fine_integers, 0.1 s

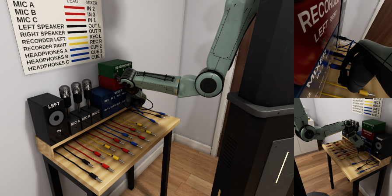R 480 295 76, 28 29 -92, 54 -84 -10, 0, tips 21 46 128, 25 65 130, 8 54 76, -14 52 68. Base. Camera -464 468 539, 88 -25 -39, -27 -96 2
47997,29486,7572,-27774,-7806,-5209,0,2113,4613,12811,2542,6538,13031,804,5410,7593,-1373,5201,6779,0,0,0

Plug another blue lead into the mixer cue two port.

49278,30659,7887,-27605,-7853,-5536,0,2342,5446,12382,2697,5634,12535,805,5419,7595,-1371,5123,6778,3,0,0
